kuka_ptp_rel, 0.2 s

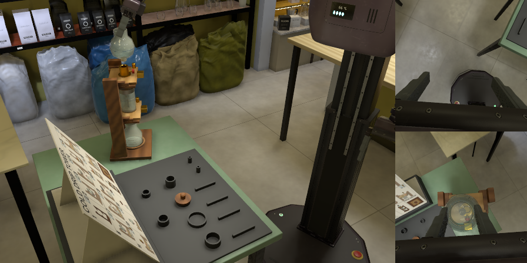R joints 80 103 -70 94 -78 -13 124, 393 -660 478, 32 -32 -89, -71 -71 0, 45. L joints -55 23 -14 144 19 -67 8, 254 198 255, 34 -1 -94, 0 -100 1, 110. Torso joints 896. Base. Camera 1144 289 866, -64 -53 -56, -63 77 0

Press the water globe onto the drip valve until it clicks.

R: PTP_REL {A1 -0.54, A2 0.55, A3 -0.74, A4 -1.29, A5 1.52, A6 0.62, A7 -1.47}
R: GRIP(35.0)
